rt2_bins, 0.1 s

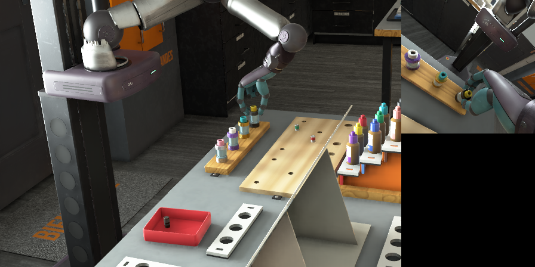R 493 80 65, 1 -1 -100, -99 -14 -1, 21, tips 14 29 124, 24 65 125, 6 65 124, -10 41 58, -21 40 53. Base. Camera 1265 -1505 733, -48 79 -38, 87 49 -8

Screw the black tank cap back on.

0 128 128 128 128 128 88 240 128 128 128 128 128 128 128 128 128 128 128 128 128 128 128 128 128 128
